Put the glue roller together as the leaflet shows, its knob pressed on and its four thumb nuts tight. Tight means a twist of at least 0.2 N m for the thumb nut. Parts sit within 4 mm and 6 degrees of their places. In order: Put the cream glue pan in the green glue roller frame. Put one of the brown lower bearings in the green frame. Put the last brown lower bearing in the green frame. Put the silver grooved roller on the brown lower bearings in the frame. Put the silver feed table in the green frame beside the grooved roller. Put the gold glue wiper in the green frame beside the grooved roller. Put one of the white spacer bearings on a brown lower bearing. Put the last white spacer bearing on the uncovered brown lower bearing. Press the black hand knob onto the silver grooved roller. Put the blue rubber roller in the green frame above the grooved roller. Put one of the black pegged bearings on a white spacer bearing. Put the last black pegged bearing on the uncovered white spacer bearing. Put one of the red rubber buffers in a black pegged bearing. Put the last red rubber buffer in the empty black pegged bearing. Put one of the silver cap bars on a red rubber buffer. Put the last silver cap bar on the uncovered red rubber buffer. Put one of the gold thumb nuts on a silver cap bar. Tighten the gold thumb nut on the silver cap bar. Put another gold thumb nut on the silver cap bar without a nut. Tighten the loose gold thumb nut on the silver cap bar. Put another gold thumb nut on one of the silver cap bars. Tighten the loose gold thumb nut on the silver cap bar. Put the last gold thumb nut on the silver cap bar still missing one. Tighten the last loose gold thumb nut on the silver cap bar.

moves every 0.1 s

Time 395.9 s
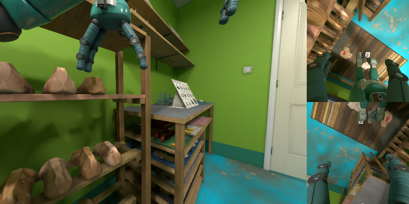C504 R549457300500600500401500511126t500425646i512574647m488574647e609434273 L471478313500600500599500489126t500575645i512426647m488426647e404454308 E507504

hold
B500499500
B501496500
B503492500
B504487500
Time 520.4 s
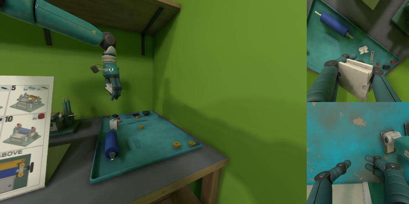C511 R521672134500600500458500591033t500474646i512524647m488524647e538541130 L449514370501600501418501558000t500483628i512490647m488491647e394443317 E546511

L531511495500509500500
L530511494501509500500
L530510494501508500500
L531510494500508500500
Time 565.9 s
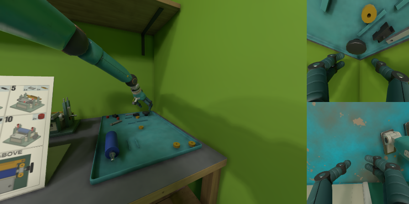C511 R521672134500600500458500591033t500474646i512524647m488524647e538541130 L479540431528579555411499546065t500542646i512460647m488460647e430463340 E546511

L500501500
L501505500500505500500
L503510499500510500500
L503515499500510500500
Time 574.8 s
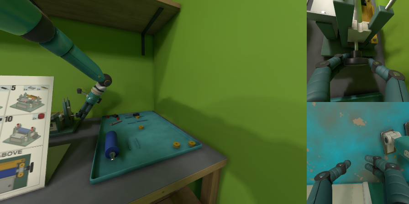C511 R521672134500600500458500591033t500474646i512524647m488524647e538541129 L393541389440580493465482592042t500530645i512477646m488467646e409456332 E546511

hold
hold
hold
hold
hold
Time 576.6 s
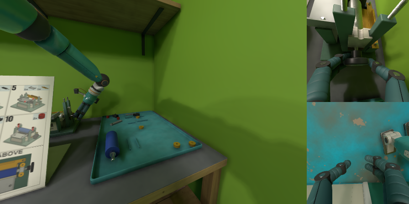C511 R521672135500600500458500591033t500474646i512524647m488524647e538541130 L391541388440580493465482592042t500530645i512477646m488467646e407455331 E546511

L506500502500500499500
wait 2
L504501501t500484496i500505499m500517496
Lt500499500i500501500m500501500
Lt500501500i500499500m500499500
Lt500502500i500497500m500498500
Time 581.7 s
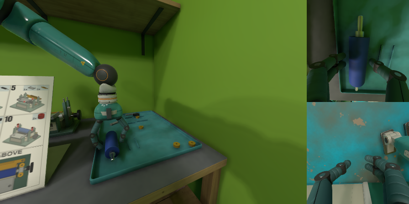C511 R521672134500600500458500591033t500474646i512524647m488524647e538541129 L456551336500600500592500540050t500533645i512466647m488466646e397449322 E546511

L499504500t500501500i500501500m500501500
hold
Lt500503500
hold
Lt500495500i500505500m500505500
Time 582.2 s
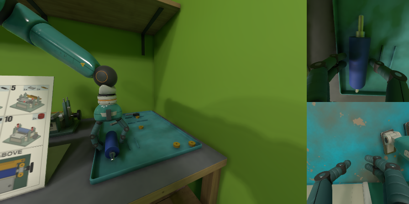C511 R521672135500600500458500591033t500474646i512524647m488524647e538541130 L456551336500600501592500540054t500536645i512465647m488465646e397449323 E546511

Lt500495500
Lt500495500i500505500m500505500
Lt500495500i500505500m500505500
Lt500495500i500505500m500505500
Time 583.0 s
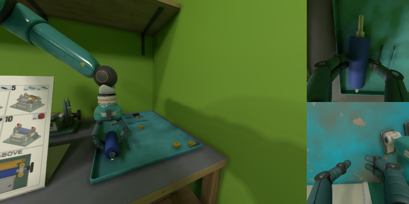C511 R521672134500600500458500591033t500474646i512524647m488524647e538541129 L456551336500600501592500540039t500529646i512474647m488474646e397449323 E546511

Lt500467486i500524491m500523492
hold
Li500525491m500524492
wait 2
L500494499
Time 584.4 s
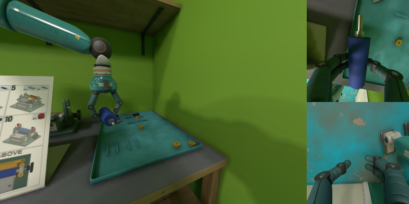C511 R521672134500600500458500591033t500474646i512524647m488524647e538541129 L448526347500600500579500561037t500528645i512474646m488474646e386448311 E546511

L474464542500478500500
L469464540500478500500e497502497
L460467536500477500500e494504494
L450473530500475500500
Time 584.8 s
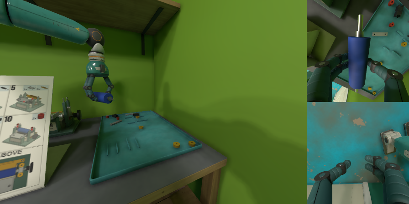C511 R521672134500600500458500591033t500474646i512524647m488524647e538541129 L434511365501600500554500584037t500528645i512474646m488474646e384448309 E546511

L444479524500473501500
L440486517500472501500
L439492510500473501500e489503485
L437496504500474501500e488505483
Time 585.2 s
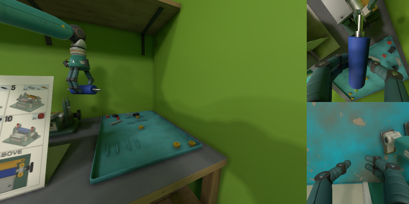C511 R521672134500600500458500591033t500474646i512524647m488524647e538541129 L412505372501600499520501598037t500528645i512474646m488474646e380449303 E546511

L438498502501476501500
L438499501500477501500
L439499501500477500500
L442500501500478501500
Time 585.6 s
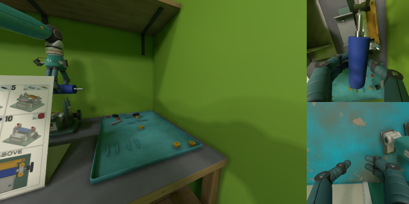C511 R521672134500600500458500591033t500474646i512524647m488524647e538541129 L381505373501600499479501598037t500528645i512474646m488474646e377449299 E546511

L449502502500479501500e501503503
L462505502500484501500
L476509501500492501500
L488508501
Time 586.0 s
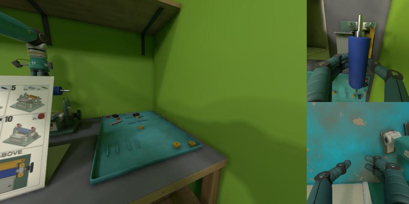C511 R522672134500600500458500591033t500474646i512524647m488524647e538541129 L363508373501600499457501590037t500528645i512474646m488474646e378450300 E546511

L496503500
hold
hold
hold
hold
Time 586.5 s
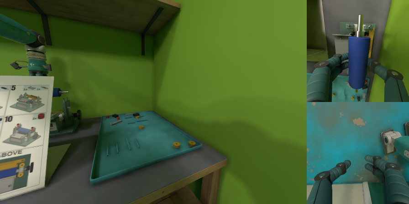C511 R521672134500600500458500591033t500474646i512524647m488524647e538541129 L362509373500600499457501590037t500528645i512474646m488474646e378450301 E546511

hold
L501498500
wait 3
L498508499501500499500
L496518498
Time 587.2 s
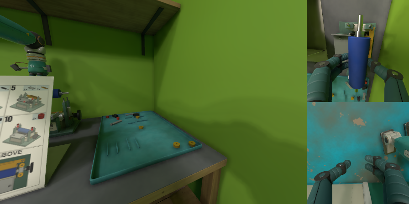C511 R521672134500600500458500591033t500474646i512524647m488524647e538541129 L362510373500600499457501590037t500528645i512474646m488474646e378451300 E546511

L497526498501499499500
L499529498
L499525499e499509501
L499517500
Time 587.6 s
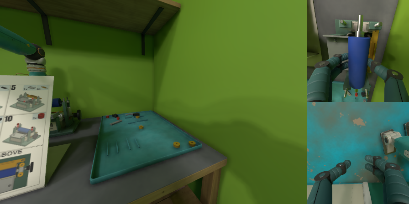C511 R521672134500600500458500591033t500474646i512524647m488524647e539541129 L361522373501600500456501590037t500528645i512474646m488474646e377453300 E546511

L499508501
hold
hold
hold
L502500499501500498500
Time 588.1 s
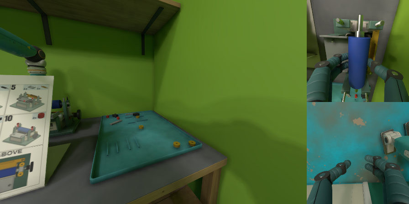C511 R522672135500600500458500591033t500474646i512524647m488524647e539540129 L361524373501600500456500590037t500528645i512474646m488474646e377454301 E546511

L503503499502501497500
L502504499501501498500
L501504500500500499500
L499502499
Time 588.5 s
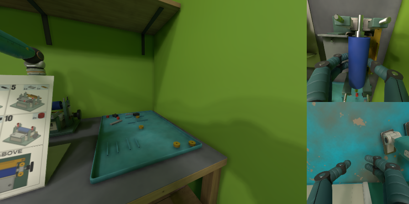C511 R522672134500600500458500591033t500474646i512524647m488524647e539540129 L362526373504600502457500590037t500528645i512474646m488474646e377455300 E546511

L497500498
hold
L499499499
L500501500499500502500
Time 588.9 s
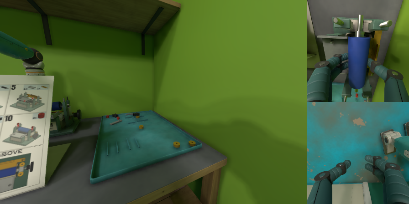C511 R521672134500600500458500591033t500474646i512524647m488524647e539540129 L361527372505600502457501590037t500528645i512474646m488474646e377455300 E546511

L500503500498500504500
L501503500
L501502500
hold
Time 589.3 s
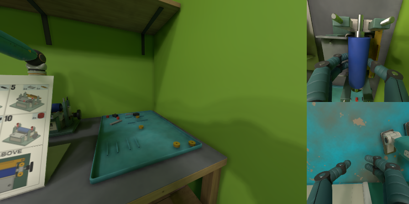C511 R521672134500600500458500591033t500474646i512524647m488524647e539540129 L361528372501600500457501590037t500528645i512474646m488474646e377455301 E546511

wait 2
L501498500
L501497500
L500497499
L499498498
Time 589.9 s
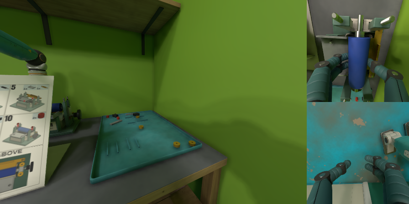C511 R521672134500600500458500591033t500474646i512524647m488524647e539540129 L361528372501600500457501590037t500527645i512474646m488474646e377454301 E546511

L498498499
L499499500
L500499501
L501498500
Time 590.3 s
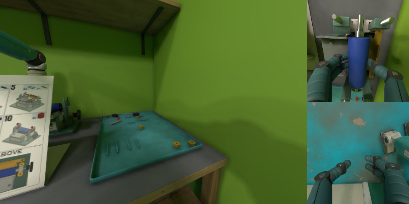C511 R521672134500600500458500591033t500474646i512524647m488524647e539540129 L361528372501600500457501590037t500527645i512474646m488474646e377454301 E546511

L502498499
hold
L500498499
L499498498
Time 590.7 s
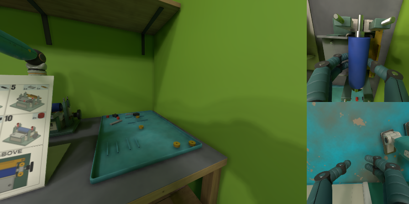C511 R521671134500600500458500591033t500474646i512524647m488524647e539540129 L362528372501600500457501590037t500528645i512474646m488474646e377454301 E546511

L499499499
L499499501
hold
hold
hold
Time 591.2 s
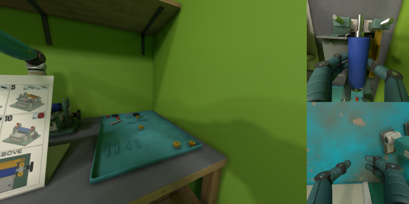C511 R521672134500600500458500591033t500474646i512524647m488524647e539540129 L361528372501600500457501590037t500527645i512474646m488474646e377454301 E546511

L500500500t500470488m500525491
hold
L500500500
hold
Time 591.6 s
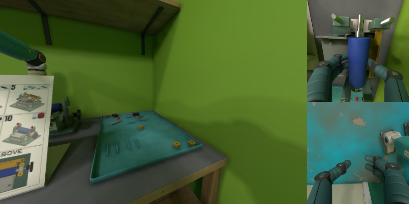C511 R521672134500600500458500591033t500474646i512524647m488524647e539540129 L361528372501600500457501590037t500528645i512474646m488474646e377454301 E546511

hold
L501498500
L501498501
hold
L500499501
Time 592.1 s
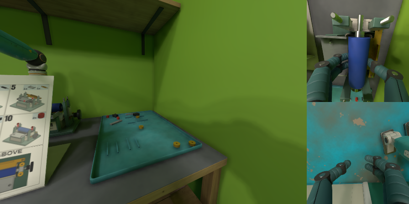C511 R521672134500600500458500591033t500474646i512524647m488524647e539540129 L361528373501600500457501590037t500528645i512474646m488474646e378454301 E546511

L500500501
hold
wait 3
L500499499t500478493i500518495m500518495
Lt500494499i500505499m500505499
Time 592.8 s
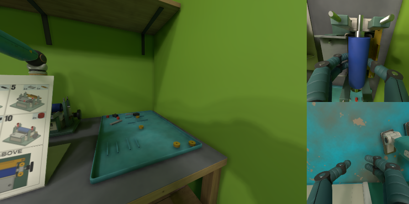C511 R521672134500600500458500591033t500474646i512524647m488524647e539540129 L361529373501600500457501590037t500528645i512474647m488474646e378454302 E546511

L500499500t500501500i500499500m500499500
Lt500502500i500498500m500498500
L501499500t500503500i500497500m500497500
Lt500503500i500495500m500496500
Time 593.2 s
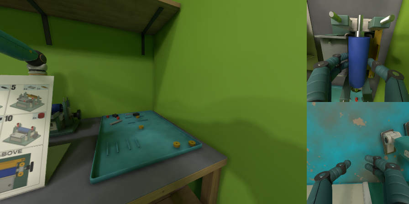C511 R521672135500600500458500591033t500474646i512524647m488524647e539540129 L361528373501600500457501590043t500531646i512471647m488471647e378454302 E546511

Lt500506500i500493500m500494500
Lt500504500i500495500
hold
hold
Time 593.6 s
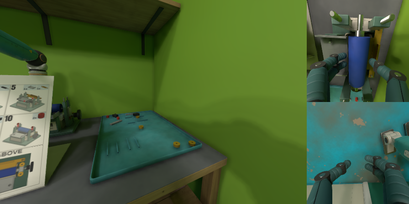C511 R521672135500600500458500591033t500474646i512524647m488524647e539540129 L362528373501600500457501590053t500536645i512465647m488465647e378454302 E546511

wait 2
L500498500
L500490500
L500482500500501501500
L500477500e498497496
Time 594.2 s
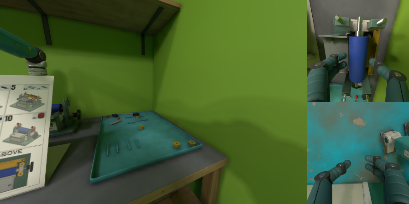C511 R521672135500600500458500591033t500474646i512524647m488524647e539540129 L362524373501600500457500590053t500536645i512465647m488465647e377453301 E546511

L501475501
L503473503500501500500
L508472505500503500500
L517473510501511501500
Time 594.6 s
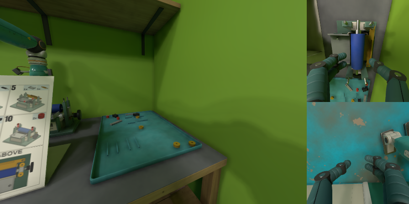C511 R521672134500600500458500591033t500474646i512524647m488524647e538541129 L363513374500600500459500591053t500536645i512465647m488465647e378451301 E546511

L527475516503519502500
L537478522503526502500
L544483526503530503500e512498517
L549493529503532504500e515500520
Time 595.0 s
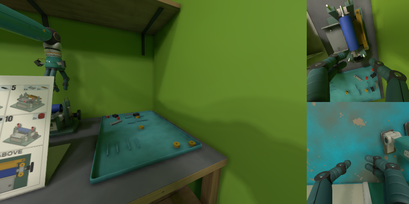C511 R521672135500600500458500591033t500474646i512524647m488524647e538541130 L375504382498600504489496599053t500536645i512465647m488465647e381449306 E546511

L550503530504532505500
L549515528503531505500
L545522525503528505500
L534525519502522504500
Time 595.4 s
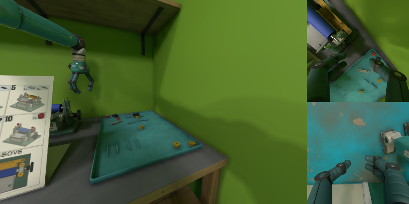C511 R521672134500600500458500591033t500474646i512524647m488524647e538541129 L399508396493599511541492591053t500536645i512465647m488465647e390447315 E546511

L523525512502515502500
L512523506501508501500
L505519502
L501510501
